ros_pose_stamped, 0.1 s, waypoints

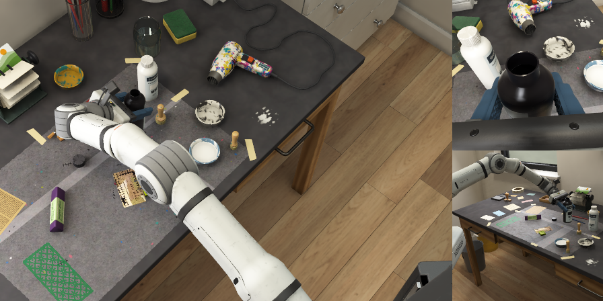R 367 -673 901, -66 -56 -50, -64 77 -2, 52. Camera 326 415 2415, -9 -53 -84, -100 7 6
pose: {position: {x: 0.3674, y: -0.6733, z: 0.9007}, orientation: {x: 0.290, y: -0.817, z: 0.179, w: 0.466}}
gripper: {position: 0.0518}

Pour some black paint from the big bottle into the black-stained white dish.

pose: {position: {x: 0.3535, y: -0.6726, z: 0.9171}, orientation: {x: 0.294, y: -0.837, z: 0.175, w: 0.427}}
gripper: {position: 0.0461}
